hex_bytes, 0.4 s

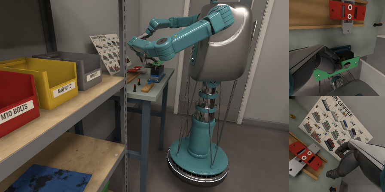R -24 200 1464, 0 100 0, -95 0 30, 70, tips 15 4 124, 24 89 125, 7 89 125. L 83 250 1239, 88 17 44, 24 -97 -10, 0, tips 16 -40 124, 23 -53 125, 7 -51 125. Base. Camera 1210, 1 37 93, 100 -3 0

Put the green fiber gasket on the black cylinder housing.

80080080080080080045B8008008008008008008008008007F67EB80D816801824FFF800800800800800800800800800800800800
